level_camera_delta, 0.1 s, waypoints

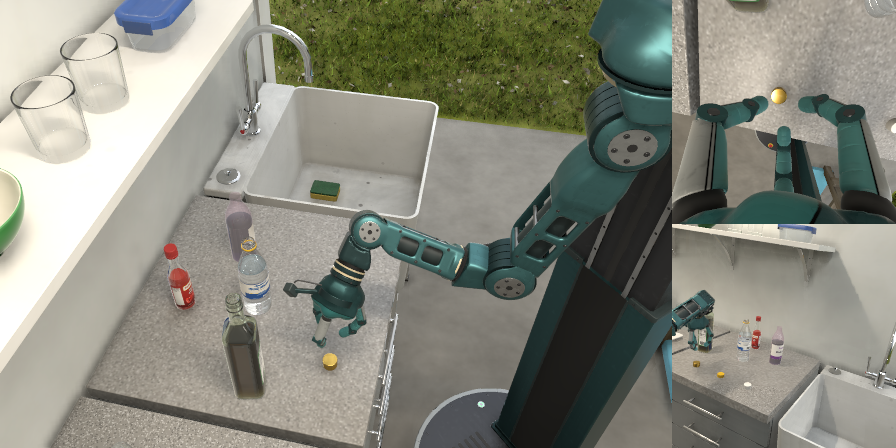R -21 1009 716, -18 98 1, 45 7 89, 41, tips 0 -30 152, 25 14 152, -25 14 152. Camera 1120, -1 71 71, 100 1 0

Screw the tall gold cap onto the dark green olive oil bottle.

R501509494499498500502t500500500i501501501m498501501
